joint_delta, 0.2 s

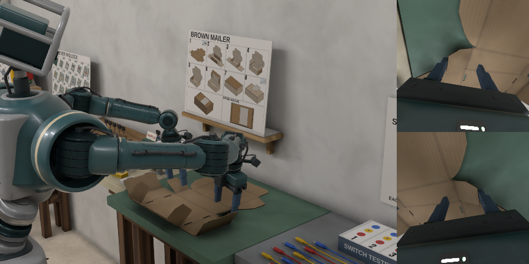R joints 81 25 -96 66 94 -72 41, 568 -126 37, 0 16 -99, -2 -99 -16, 69. L joints 82 24 -98 65 96 -71 38, 571 127 37, 0 -17 -99, -1 -99 17, 68. Torso joints 374. Base. Camera -481 -1338 768, 59 75 -30, 78 -62 -2

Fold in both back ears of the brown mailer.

R491516527510527515479483 L493515527509526511483484 B500500500
